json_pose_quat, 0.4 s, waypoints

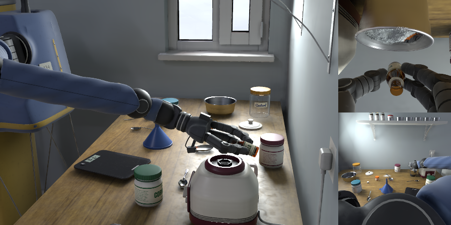R 1028 -386 135, 95 0 -33, 0 100 0, 22, tips 0 -24 176, 15 21 177, -15 20 178. Base. Camera 1186 -1565 618, -30 91 -30, 95 30 -2
{"arm": {"position": [1.028, -0.386, 0.135], "rotation": [0.581, 0.002, 0.814, 0.000], "gripper": 0.022, "thumb": [0.000, -0.024, 0.176], "index": [0.015, 0.021, 0.177], "middle": [-0.015, 0.020, 0.178]}, "base": [0.000, 0.000, 0.000]}

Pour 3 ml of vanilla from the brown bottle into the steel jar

{"arm": {"position": [1.012, -0.383, 0.145], "rotation": [0.449, 0.006, 0.894, 0.000], "gripper": 0.007, "thumb": [0.000, -0.011, 0.171], "index": [0.015, 0.010, 0.174], "middle": [-0.015, 0.010, 0.175]}, "base": [0.000, 0.000, -0.001]}
